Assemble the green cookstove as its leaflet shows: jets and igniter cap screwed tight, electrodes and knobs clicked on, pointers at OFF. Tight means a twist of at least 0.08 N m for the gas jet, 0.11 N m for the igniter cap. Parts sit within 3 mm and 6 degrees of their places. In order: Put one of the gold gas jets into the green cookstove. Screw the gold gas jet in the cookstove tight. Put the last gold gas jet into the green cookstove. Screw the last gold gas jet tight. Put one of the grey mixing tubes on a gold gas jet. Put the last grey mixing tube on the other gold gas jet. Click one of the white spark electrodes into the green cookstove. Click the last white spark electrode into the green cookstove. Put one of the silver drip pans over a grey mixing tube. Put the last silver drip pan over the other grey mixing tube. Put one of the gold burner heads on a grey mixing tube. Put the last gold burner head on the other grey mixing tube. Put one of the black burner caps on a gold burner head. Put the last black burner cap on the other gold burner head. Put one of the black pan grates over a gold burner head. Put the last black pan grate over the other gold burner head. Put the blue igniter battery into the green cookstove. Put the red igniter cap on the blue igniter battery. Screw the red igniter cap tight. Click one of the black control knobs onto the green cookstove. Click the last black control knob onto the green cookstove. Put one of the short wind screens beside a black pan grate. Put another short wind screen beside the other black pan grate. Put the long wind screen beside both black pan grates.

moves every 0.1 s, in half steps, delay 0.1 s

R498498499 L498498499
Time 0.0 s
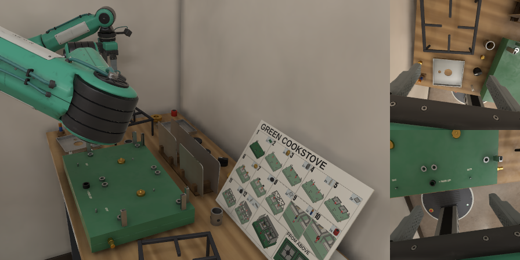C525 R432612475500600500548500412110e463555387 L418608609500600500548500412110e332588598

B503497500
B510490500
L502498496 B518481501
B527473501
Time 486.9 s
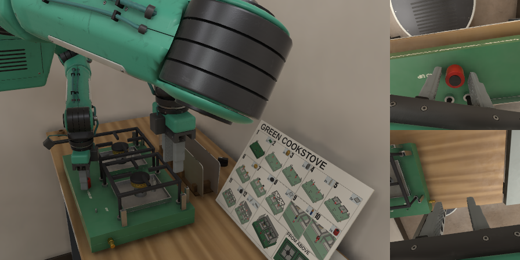C525 R491602422500600500548500412040e506522334 L420662492499600501481499598045e395581577

L497498501501440498500
L498498499501442498500
L496500498500440500500
L497500501500440500500
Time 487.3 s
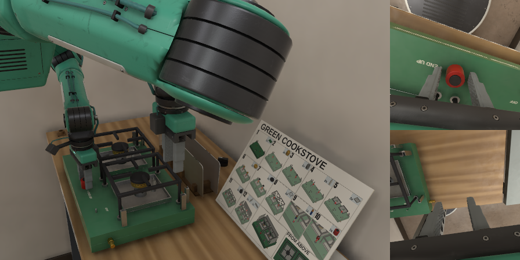C525 R491602422500600500548500412040e506522334 L420662492498600500439499579045e386585575

L497500501500440500500
L496500498500440500500
L496498498501440498500
L497498501501440498500
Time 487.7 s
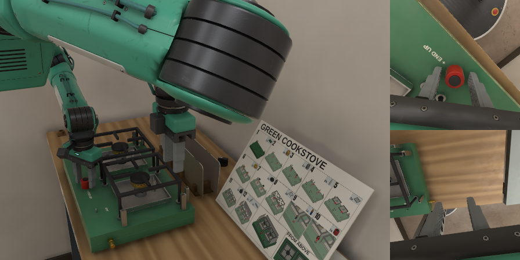C525 R491602422500600500548500412040e506522334 L420662492498600500410498543045e378589572

L497500501500440500500
L500500500500442500500
L500500500500442500500
L498500499500446500500
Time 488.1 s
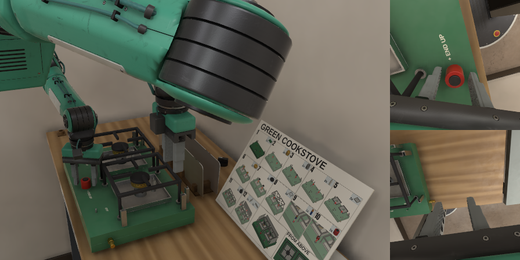C525 R491602422500600500548500412040e506522334 L420662492498600499400498498045e369592569

L497498501500468500500
L497498501
hold
hold
hold
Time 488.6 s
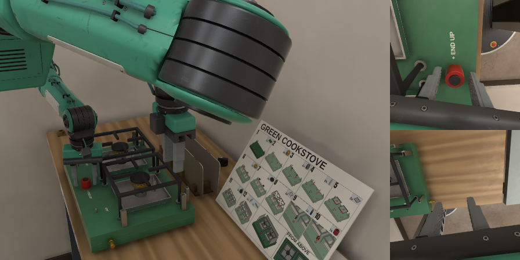C525 R491602422500600500548500412040e506522334 L420662492498600498402498478045e365594566

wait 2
L498500499501500498493
hold
L497498501500500500493
L497498501
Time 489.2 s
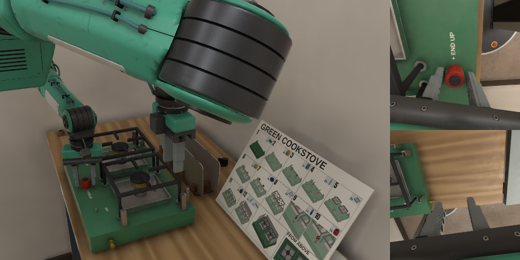C525 R491602422500600500548500412040e506522334 L420662492499600499402499478038e365594566

L497500501500500500493
L498500499
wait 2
L498500499500500500493
L497500501500500500504
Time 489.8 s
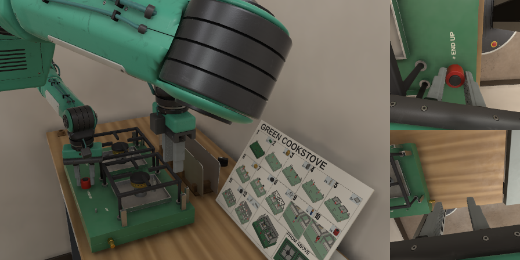C525 R491602422500600500548500412040e506522334 L420662492499600499402498478029e365594566

hold
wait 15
L498500499500508500500
L498500499500536500500
L498500499500564500500
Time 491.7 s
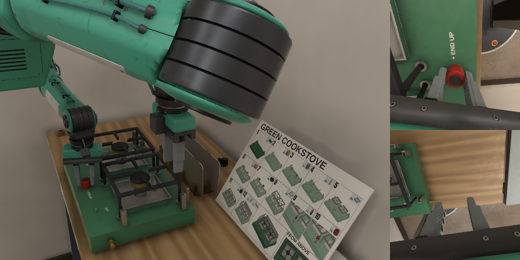C525 R491602422500600500548500412040e506522334 L420662492499600499401499484029e365594566

L497498501500576500500
L497498501500578500500
L497498501500578500500
L498498499500578500500
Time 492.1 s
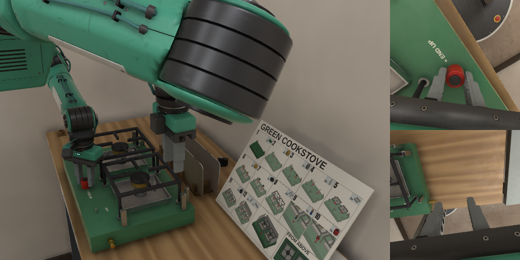C525 R491602422500600500548500412040e506522334 L420662492498600500408499540029e374590571

L498498499500578500500
L498498499500578500500
L498498499500578500500
L498498499500578500500
